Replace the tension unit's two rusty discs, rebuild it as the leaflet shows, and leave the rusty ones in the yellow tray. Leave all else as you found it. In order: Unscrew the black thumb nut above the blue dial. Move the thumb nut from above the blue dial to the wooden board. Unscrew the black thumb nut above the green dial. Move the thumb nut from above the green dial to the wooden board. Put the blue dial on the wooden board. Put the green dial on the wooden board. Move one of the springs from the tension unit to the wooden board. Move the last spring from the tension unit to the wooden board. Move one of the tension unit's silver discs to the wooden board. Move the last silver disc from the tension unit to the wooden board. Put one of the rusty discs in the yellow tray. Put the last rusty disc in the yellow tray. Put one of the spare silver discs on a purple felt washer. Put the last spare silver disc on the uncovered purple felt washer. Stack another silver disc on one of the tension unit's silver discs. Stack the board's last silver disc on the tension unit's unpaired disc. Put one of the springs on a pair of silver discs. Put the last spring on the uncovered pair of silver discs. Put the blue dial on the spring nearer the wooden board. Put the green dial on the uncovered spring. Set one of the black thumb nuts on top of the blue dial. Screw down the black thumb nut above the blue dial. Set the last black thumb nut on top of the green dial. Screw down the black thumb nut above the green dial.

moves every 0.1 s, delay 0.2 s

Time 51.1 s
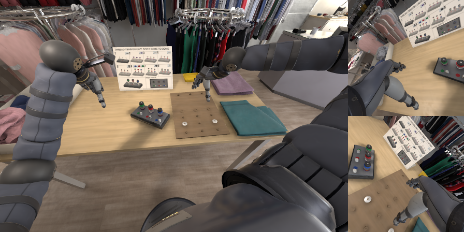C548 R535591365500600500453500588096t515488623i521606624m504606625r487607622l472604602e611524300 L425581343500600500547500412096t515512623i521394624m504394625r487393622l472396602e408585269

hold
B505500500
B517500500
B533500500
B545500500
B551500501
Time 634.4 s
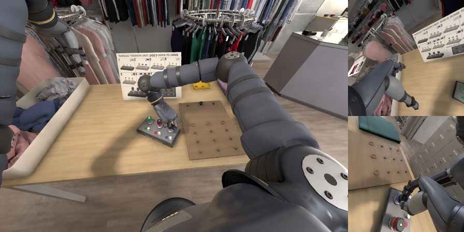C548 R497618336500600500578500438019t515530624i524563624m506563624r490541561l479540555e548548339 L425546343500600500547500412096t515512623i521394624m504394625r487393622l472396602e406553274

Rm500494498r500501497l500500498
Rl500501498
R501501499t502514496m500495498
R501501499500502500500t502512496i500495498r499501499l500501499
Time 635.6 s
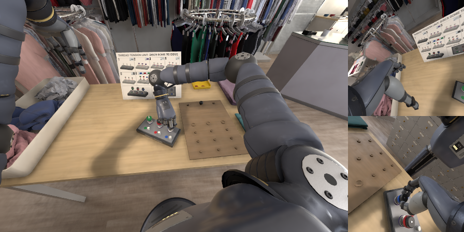C548 R497617336501600500530500405018t514530624i524563625m506563624r490543556l478542551e556548339 L425545343500600500547500412096t515512623i521394624m504394625r487393622l472396602e406553274

R501501499499541500500t502512497i499496499m500496499e536501492
R501501499500542500500e536500490
R500501499500542501500t503513497e538499487
R500501499500541501500e535499486
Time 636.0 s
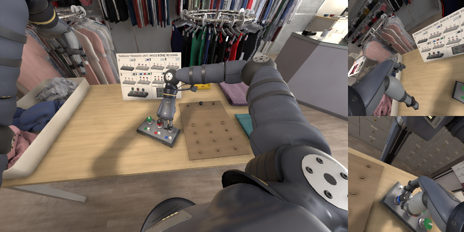C548 R497618336501600500468500405018t514530624i523563625m506563625r490543556l478542551e570550337 L425546343500600500547500412096t515512623i521394624m504394625r487393622l472396602e405554274

R500501499500541500500e533498485
R500501499500541500500t502511497e531495484
R500501499500541501500e528493484
R500501499500540501500t502510498m500496499e522491486
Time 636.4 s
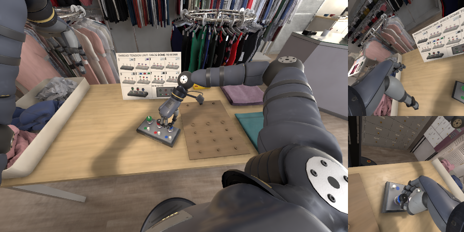C548 R497617336501600500419501442018t515530624i523563625m506563625r490543556l478542551e585548331 L425545343500600500547500412096t515512623i521394624m504394625r487393622l472396602e405553274

R500501499500536500500i499496499m500497499
R500501499500532500500t502509498e509495493
R499501499500531500500i500497499e510506494
R500501499500531500500t502508498e508514496
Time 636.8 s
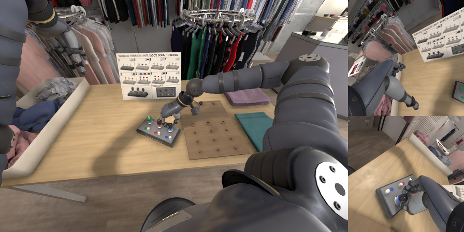C548 R497618336501600500400501495018t515530624i523563625m506563625r490543556l478542551e594545325 L425546343500600500547500412096t515512623i521394624m504394625r487393622l472396602e405553274

R500501499500532500500t502507498i500498499e504513499
R500501499500535500500t503508498i499497499
R500500499501538500500t503509497i499496498m500495498
R499500500501540500500t503512496i499494498m500494497
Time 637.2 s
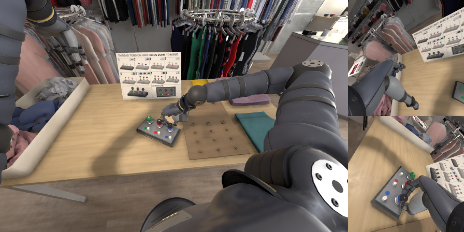C548 R497617335500600499409501542019t515530624i524564625m506564625r490543556l478542551e597548324 L425545343500600500547500412096t515512623i521394624m504394625r487393622l472396602e405553274

R499500500501541500500t502513496i499493498m500493497
R499500500501541500500t502514496e463499521
R499499500500541500500i499492498e457497520
R499499500500541500500e454499518
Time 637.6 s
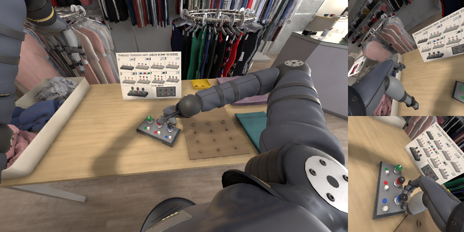C548 R497617335500600500449500586018t516531624i523564624m506563624r490543556l478542551e589550329 L425545343500600500547500412096t515512623i521394624m504394625r487393622l472396602e406553274

R499499500500541499500e455503516
R499500501500541499500e455505512
R500500501501541499500e457496509
R500499500500539499500e460483505
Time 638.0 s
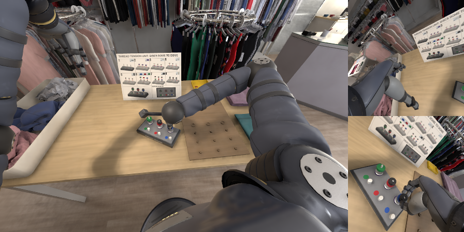C548 R497618335499600499509501600018t516530624i524563625m506563624r490543556l478542551e571551336 L425546343500600500547500412096t515512623i521394624m504394625r487393622l472396602e405554274

R500500500500536499500e463476501
R500500500500529499500e472480499
R500500500500521499500e483490499
R501500501500512500500
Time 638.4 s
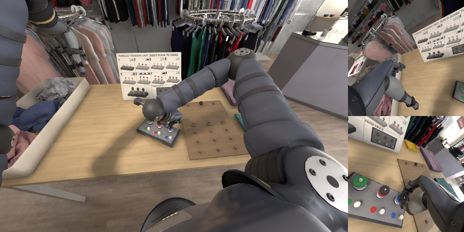C548 R497618335500600500561500579018t516530624i524563625m506563624r490543556l478542551e554545339 L425546343500600500547500412096t515512623i521394624m504394625r487393622l472396602e406553274

hold
hold
R500500500i499494498
Rt501513497i499495499m500495499
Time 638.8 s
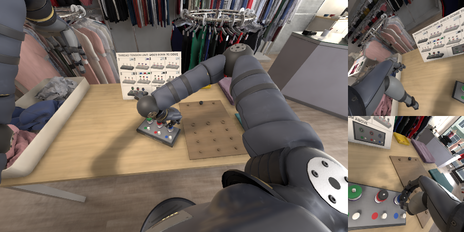C548 R497617336500600500572500569018t516530624i524563625m506563624r490543556l478542551e550542339 L425545343500600500547500412096t515512623i521394624m504394625r487393622l472396602e406553274

Rt500505499i500498500m500498500
Rt500499500i500501500m500501500
Rt500498500i500502500m500502500
Rt500497500i500503500m500503500
Rt500496500i500504500m500504500
Rt500495500i500504500m500505500r500499504l500500502
Ri500504500m500504500l500499503
Rm500503500r500498507l501498506
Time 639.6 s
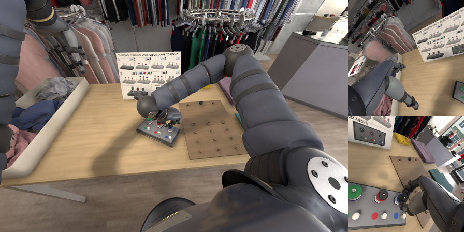C548 R497617335500600500572500569026t515526624i524567625m507566625r490543556l478542551e550542338 L425545343500600500547500412096t515512623i521394624m504394625r487393622l472396602e406553274

hold
Ri500501500r500500503l500500503
Rr500500502l500500502
Rr500500502l500500502
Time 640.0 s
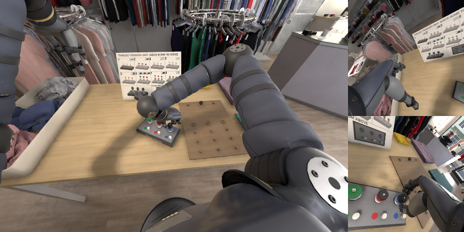C548 R497617336500600500572500569033t515522624i524570625m507571625r490540563l479540557e550542338 L425545343500600500547500412096t515512623i521394624m504394625r487393622l472396602e406553274

R501500500500493500500
R501500500500484500500r500500501
R501500500500473500500l500499501
R500500500500463500500e523491497
